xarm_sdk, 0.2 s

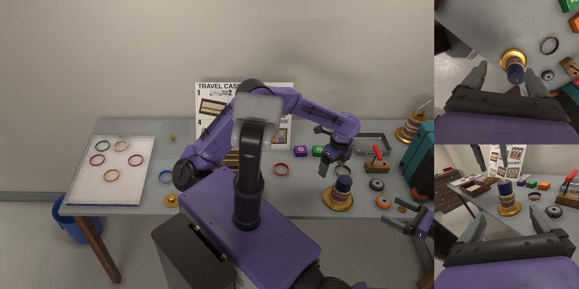R 583 -179 877, -8 98 -21, 100 8 0, 94. L 535 49 934, 1 0 -100, 99 -15 1, 81. Base. Camera -271 -296 1858, 44 55 -71, 76 -65 -2
right.set_servo_cartesian([583.3, -179.0, 876.8, -179.8, -78.1, 94.6])
right.set_gripper_position(850)
left.set_servo_cartesian([534.9, 49.1, 934.3, 179.4, 0.0, 81.6])
left.set_gripper_position(729)
base.move(0.0, 0.0, 0.0)

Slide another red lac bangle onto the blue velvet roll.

right.set_servo_cartesian([583.2, -178.9, 876.9, -179.9, -78.1, 94.7])
left.set_servo_cartesian([500.0, 105.9, 929.3, 180.0, -0.1, 88.6])
base.move(0.1, 0.0, 0.0)
